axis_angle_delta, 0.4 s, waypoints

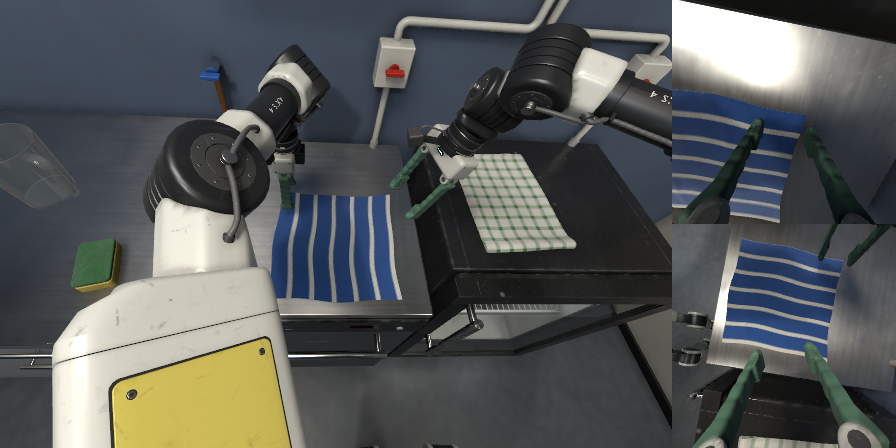R 655 57 999, -2 33 -95, 94 32 9, 63. L 753 321 888, 0 0 -100, 100 0 0, 63. Camera 258 252 1498, 54 -7 -84, -2 -100 7

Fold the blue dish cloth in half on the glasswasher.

right position: 4.7 0.6 -3.8; rotation: 0.22 0.12 -0.97 14.6; gripper: 5.2
left position: 0.1 0.0 -0.8; rotation: -0.08 -0.04 -1.00 0.3; gripper: 5.2
